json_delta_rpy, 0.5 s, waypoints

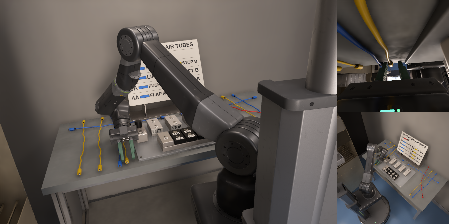R 365 329 18, -80 -10 -60, 12 -99 0, 30. Base. Camera -451 244 523, 92 -9 -38, -13 -99 -7

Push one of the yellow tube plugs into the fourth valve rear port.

{"arm": {"position": {"x": -0.1, "y": 0.3, "z": 0.6}, "rotation": {"roll": 0.0, "pitch": -0.1, "yaw": 0.0}, "grip": 0.00}, "base": {"forward": 0.0, "left": -0.1, "turn_left": 0.0}}
